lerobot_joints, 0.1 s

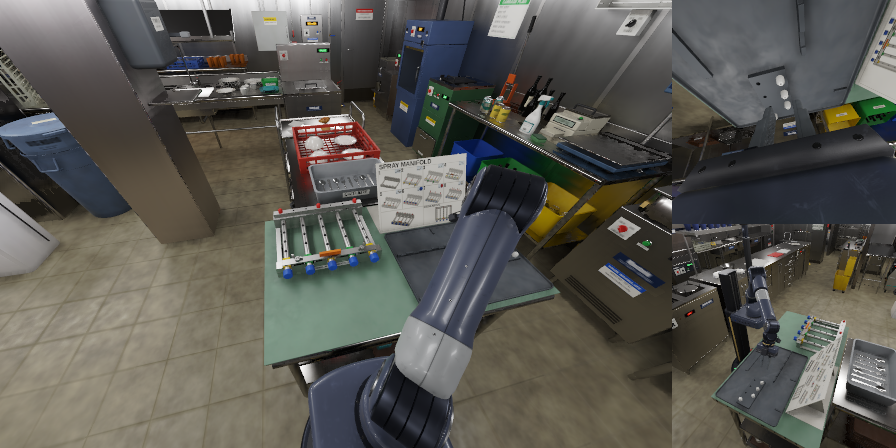R joints 46 51 62 -24 48 -126, 460 -502 135, 2 -45 -89, 100 7 -1, 28. Torso joints 591. Base. Camera 22 134 722, 70 -16 -69, -22 -98 0
{"j1.pos": 45.5, "j2.pos": 51.4, "j3.pos": 62.2, "j4.pos": -23.6, "j5.pos": 48.1, "j6.pos": -126.3, "grip.pos": 25, "t1.pos": 591.4, "forward.pos": 0.0, "left.pos": 0.0, "turn_left.pos": 0.0}

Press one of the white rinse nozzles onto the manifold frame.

{"j1.pos": 47.1, "j2.pos": 56.8, "j3.pos": 56.3, "j4.pos": -24.8, "j5.pos": 48.6, "j6.pos": -123.7, "grip.pos": 25, "t1.pos": 591.4, "forward.pos": 0.0, "left.pos": 0.1, "turn_left.pos": 0.0}
